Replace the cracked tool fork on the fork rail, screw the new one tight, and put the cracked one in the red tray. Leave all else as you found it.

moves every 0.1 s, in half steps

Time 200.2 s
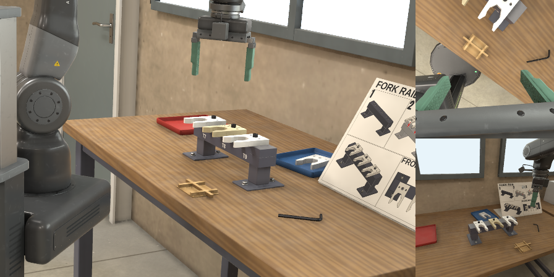C514 R512558638500600500596500473110e430464613

R498500499
R499502504500506500500
R503504511500516500500
R503506516500520500500
R503508518500522500500
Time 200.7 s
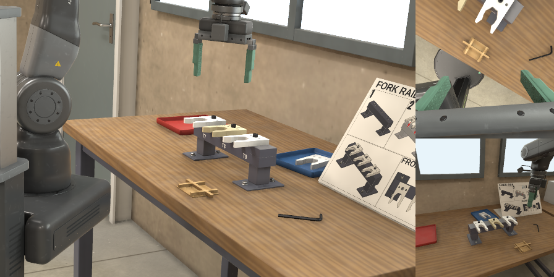C514 R513559641499600500592500462110e432464614

R503508518500524500500
R505508518500524500500
R505508518500524500500
R505508518500524500500
R505508518501526498500
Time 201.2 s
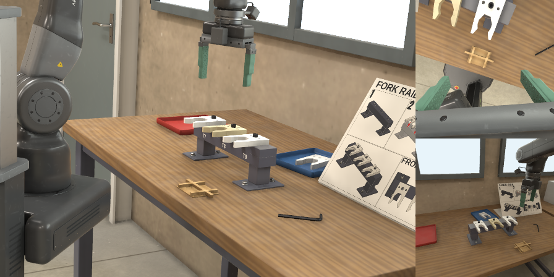C514 R514562646499600499581500441110e435465617

R505510518501526498500
R505510518500526500500
R504508520500528500500
R503508522500530500500
R505510523500530500500
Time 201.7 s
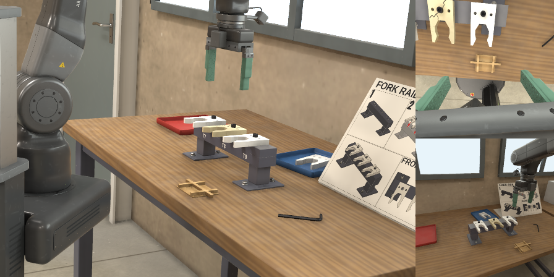C514 R516564651499600499562500422110e438466620

R505510523500530500500
R505510523500530500500
R505510523503532499500
R505510523503532499500
R505510523500532500500
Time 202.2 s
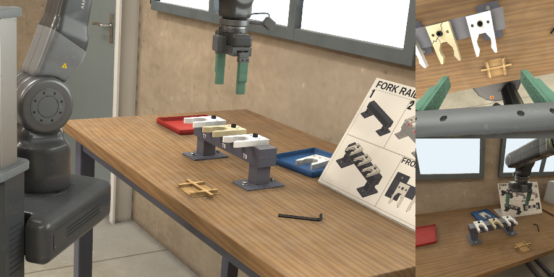C514 R518568658500600500536500407110e442467624

R507510523500534500500
R507510523500534500500
R505510523500532500500
R505510523500532500500
R508510521500532500500
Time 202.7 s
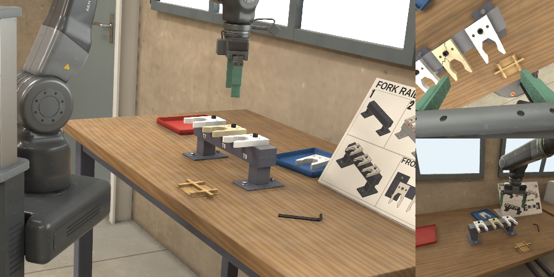C514 R520571664499600500505500400110e446469628

R507510523500530500500
R505510523501530498500
R505510523501530498500
R504508520500530500500
R505508518500528500500
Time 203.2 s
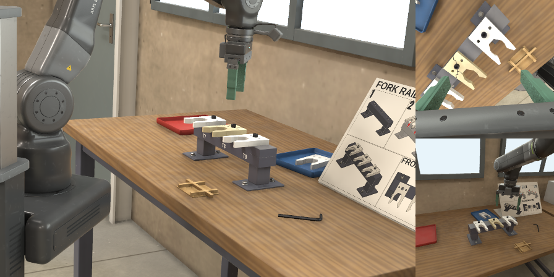C514 R522574670499600500477500403110e450471633

R505508518500526500500
R505508518503526499500
R503508518503526499500
R503508516500526500500
R503508516500524500500
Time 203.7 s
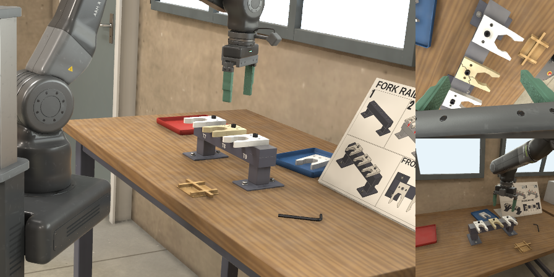C514 R524576675499600500453500412110e453473636

R503508516500522500500
R501506515500522500500
R501506515500522500500
R501506515501522498500
R501504511501516498500
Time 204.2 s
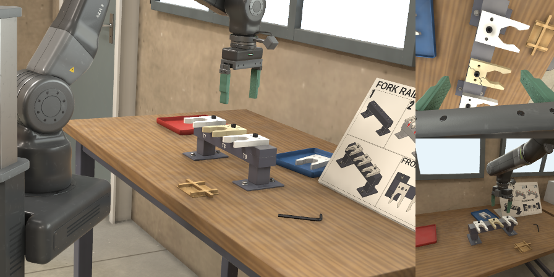C514 R525579680500600500436500423110e455475639

R499500504500508500500
hold
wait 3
R496498499
R494498498
hold
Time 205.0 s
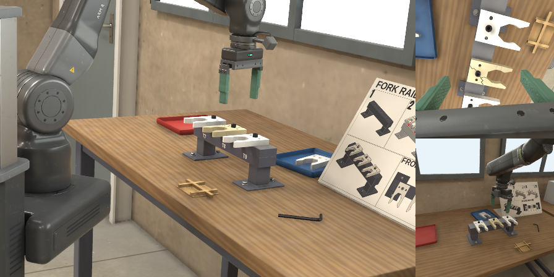C514 R525579680500600500435500424110e455475640

hold
R499498497500498500500
R499498491500492500500
R501498485500484500494
R501496477500476500500
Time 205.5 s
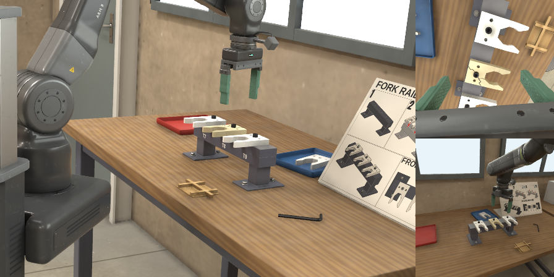C514 R525579679499600500440500420110e455475639

R501496471500468500491
R502498469501464498500
R504500470500464500496
R503500472500464500500
R503500472500464500497
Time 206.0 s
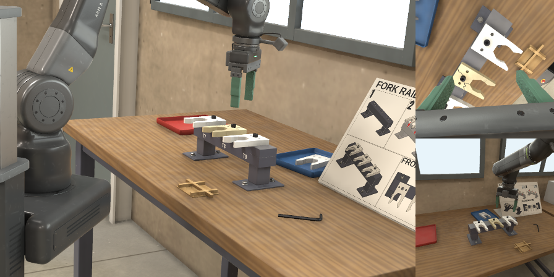C514 R527579671500600500468500405097e455474635

R504500470500464500500
R506500470500466500496
R506500470500466500500
R506500470500464500497
R506502470500464500500
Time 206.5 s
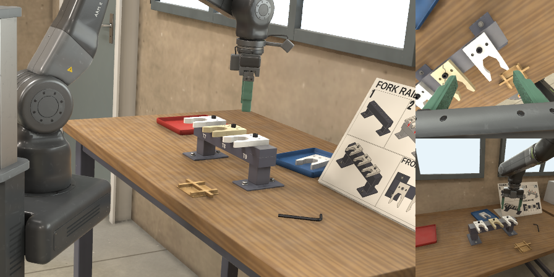C514 R529579663499600500502500400087e456473632

R506502470501464498496
R505502472501464498500
R507502473498466499497
R507502473498466499500
R507504473500464500497
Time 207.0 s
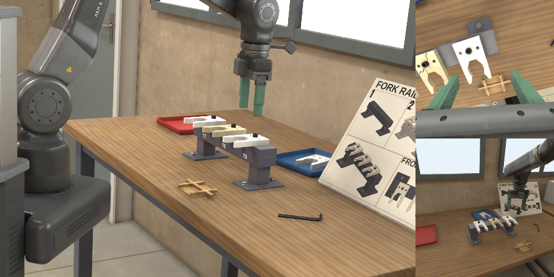C514 R531580655500600500535500406080e457473630

R507502473500464500500
R507502473500464500497
R507502473500464500500
R507502473500464500497
R507504473500466500500
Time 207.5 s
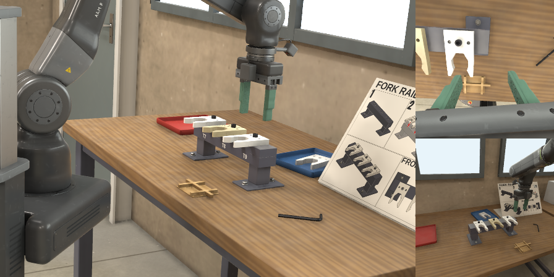C514 R534581649499600500562501422071e459473627

R509504473500466500497
R509504473499464497500
R509504473499464497497
R509504473500464500500
R511506474500464500497
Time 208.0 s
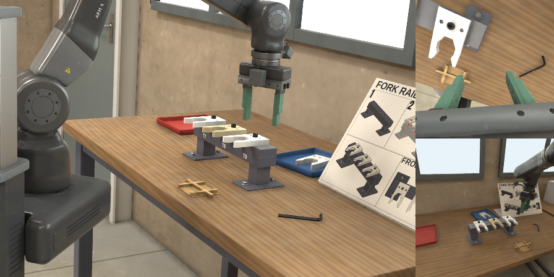C514 R537583641500600500587500450065e461474625

R510506476500466500500
R508504475500466500500
R511504474500464500500
R513504475500464500495
R512504477500464500500
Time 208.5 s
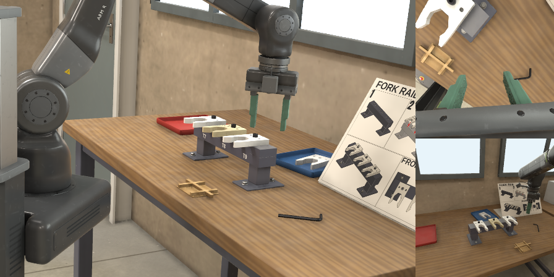C514 R540584635499600500598501479057e464475623

R510504476498464499497
R510506476499464497500
R510506476501466498500
R512508477500466500500
R514510477500464500495
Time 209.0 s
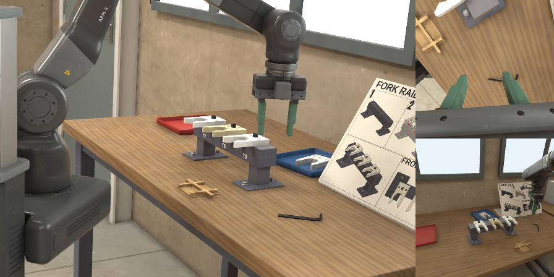C514 R544586628500600500599500516054e467476621

R514512477500464500500
R514512477500464500500
R514516477500464500500
R514520477500466500495
R514522477500466500500
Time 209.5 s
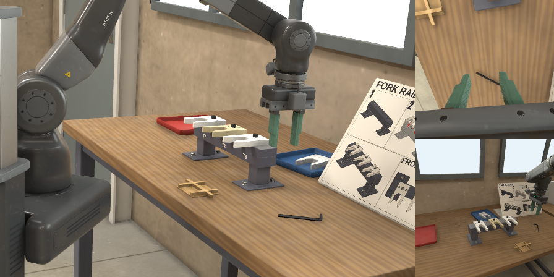C514 R549591621499600500588501548044e473479620

R513522479501464498500
R516524478501464498500
R516524478498464499496
R516526478498464499500
R516526478500464500500
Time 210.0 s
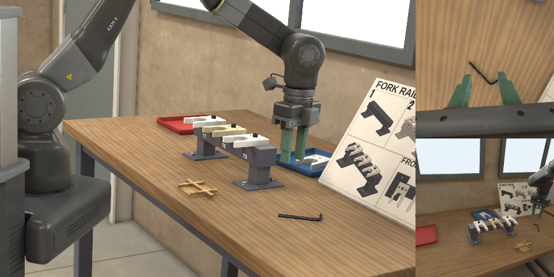C514 R554598616500600499566501575040e480483618

R518526478500466500500
R519526481501466498496
R515530480501464498500
R516530478500464500500
R519530481500464500500
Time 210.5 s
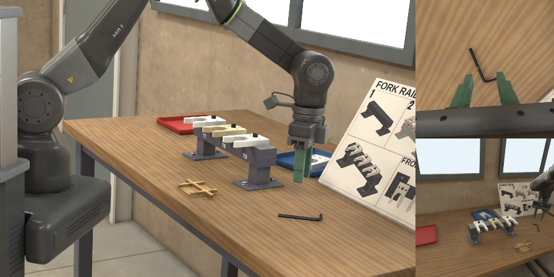C514 R559606610500600500537500593036e487489616

R518530483501466498497
R513524485501472498500
R510516489500480500500
R504508495498490499500
hold
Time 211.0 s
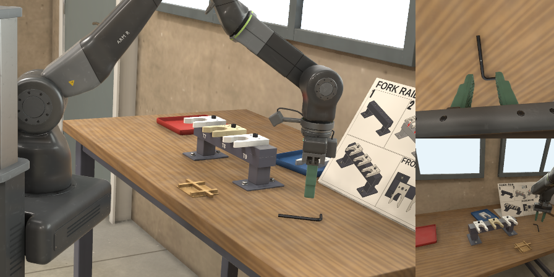C514 R563612606500600500515500599033e492494615

hold
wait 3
R500500500
hold
R499498502
R497498501
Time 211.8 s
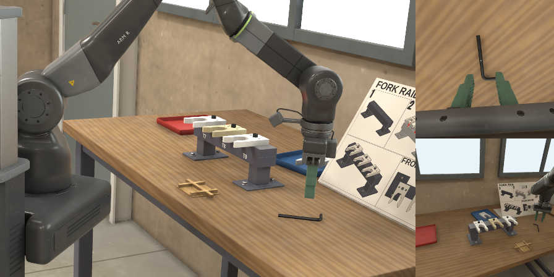C514 R563612607500600499515501599033e492494615

hold
hold
R489514496500498500497
R481532494500498500495
R481544494
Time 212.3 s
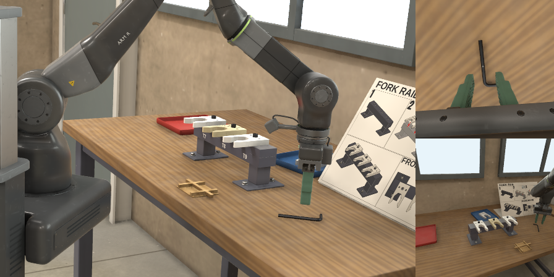C514 R561617606500600499514501599028e493494615

R484546497
R490538499
R494530498
R498520499
R499510502
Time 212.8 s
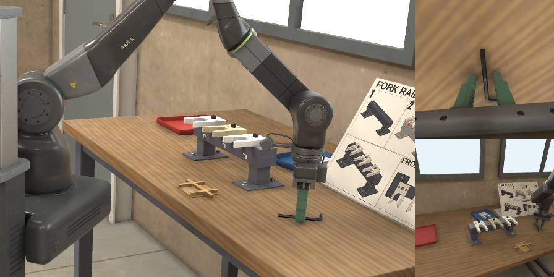C514 R559626606500600499514501599028e497498615

R497504501
hold
hold
R498500499500500500495
hold
hold
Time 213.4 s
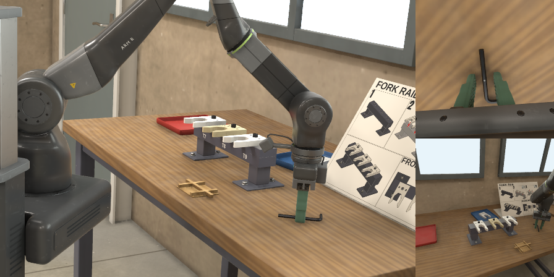C514 R559626606501600500515500599023e497499615

hold
R498500499500500500495
hold
R498500499500500500495
hold
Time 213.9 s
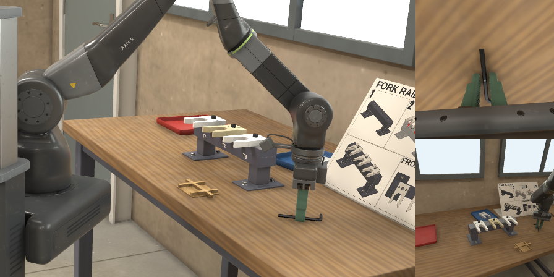C514 R559626606500600500515500599014e497499615

R497500501500500500496
hold
R497500501500500500497
hold
hold
hold
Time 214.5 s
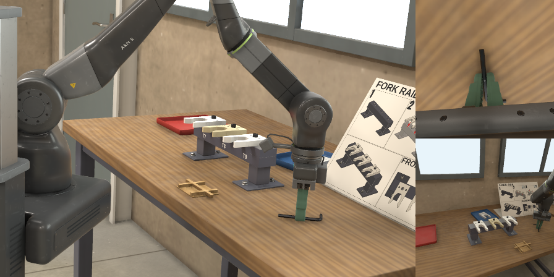C514 R559626606500600500515500599006e497499615

R499480502500500500497
R499458504500502500500
R496434505500506500500
R491420510500512500505
R482416522500516500500
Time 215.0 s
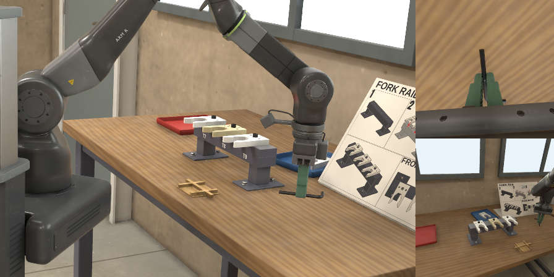C514 R558611607501600500521500598006e490492615

R472420535500520500500
R464426545500524500500
R460432552500524500500
R455440559500526500500
R454450565499528502500
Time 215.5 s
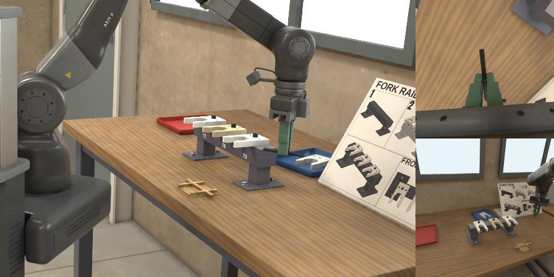C514 R549594619501600499540500591006e474480619

R450464570501530503500
R447478573502532501500
R447490571500534500500
R448498569500534500500
R450504570502534501500
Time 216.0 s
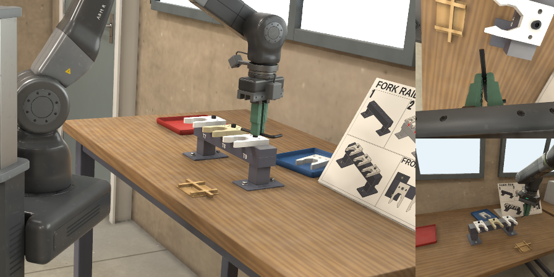C514 R534589640500600499569500573006e462474625

R451504572502536501500
R450506574500534500500
R454510571500532500500
R466520552502522501500
R480530529502510501500
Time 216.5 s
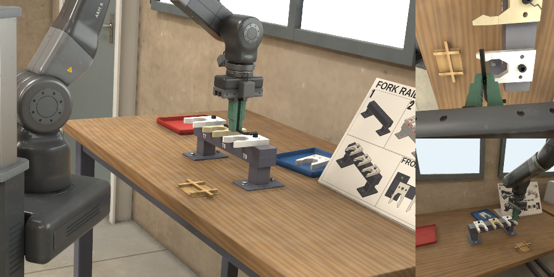C514 R523593657500600499585500552006e457474632

R490522511500504500500
hold
hold
hold
hold
R499506497
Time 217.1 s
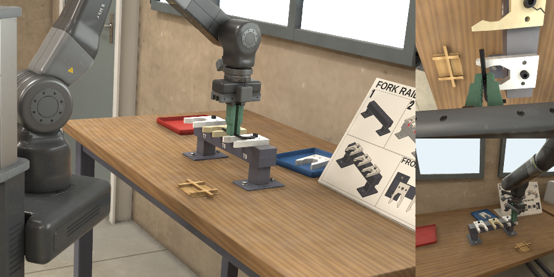C514 R522595658500600499586500551006e458475634

R499514497
R499514497
R499508497500500500520
hold
hold
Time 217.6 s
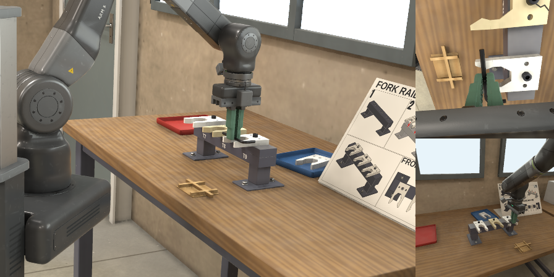C514 R523598658500600499586500551006e459476635

hold
hold
hold
hold
hold
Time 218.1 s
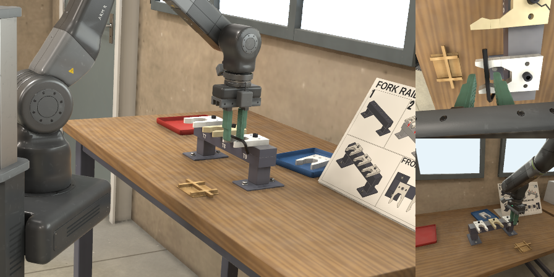C514 R523598658500600499586501551026e460476635

hold
hold
hold
hold
hold
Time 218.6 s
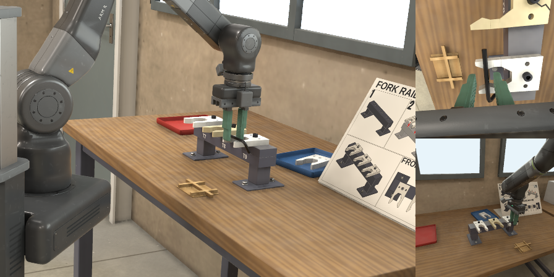C514 R523598658500600499586501551026e460476635

hold
hold
hold
hold
hold
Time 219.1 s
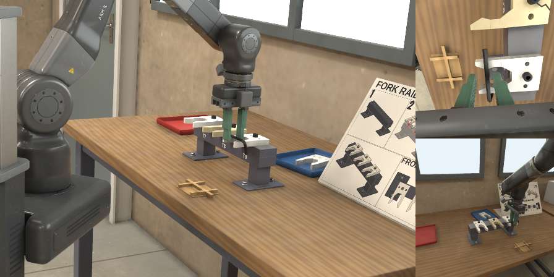C514 R523598658500600499586501551026e460476635

hold
hold
hold
hold
hold
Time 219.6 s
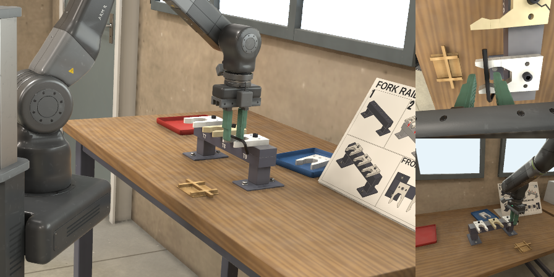C514 R523598658500600499586501551026e460476635

hold
hold
hold
hold
hold
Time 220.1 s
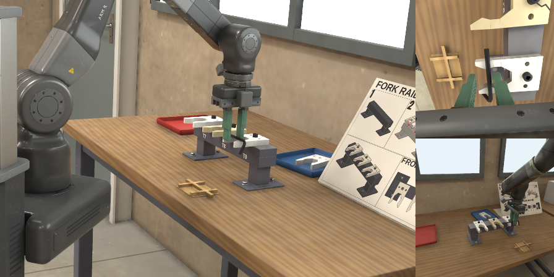C514 R523598658500600499586501551026e460476635

hold
hold
hold
hold
hold
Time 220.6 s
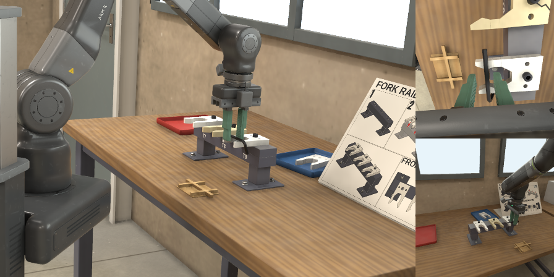C514 R523598658500600499586501551026e460476635

hold
hold
hold
hold
hold
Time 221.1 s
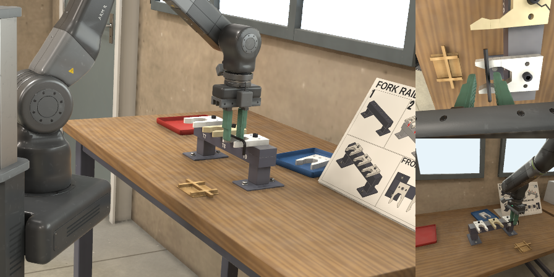C514 R523598658500600499586501551026e460476635

hold
hold
hold
hold
hold
